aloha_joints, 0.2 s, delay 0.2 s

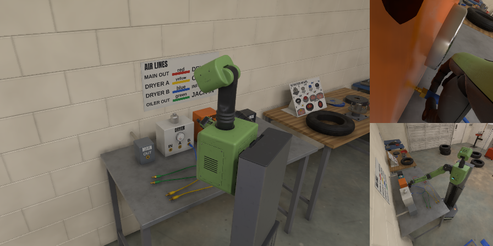R joints 26 42 54 -76 95, 475 -643 34, 20 -7 -98, -33 -94 0, 2, tips 18 34 106, 20 57 108, 7 45 62, -10 44 55. Torso joints 778. Base. Camera -350 755 986, 54 -71 -45, -80 -60 0
[0.451, 0.737, 0.938, -1.327, 1.666, 0.02, 0.018, 0.034, 0.106, 0.020, 0.057, 0.108, 0.007, 0.045, 0.062, -0.010, 0.044, 0.055, 0.778, 0.000, 0.000, 0.000]

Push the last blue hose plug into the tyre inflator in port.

[0.447, 0.737, 0.937, -1.282, 1.698, 0.00, 0.020, 0.053, 0.095, 0.023, 0.039, 0.095, 0.007, 0.045, 0.062, -0.010, 0.044, 0.055, 0.778, 0.000, 0.000, 0.000]
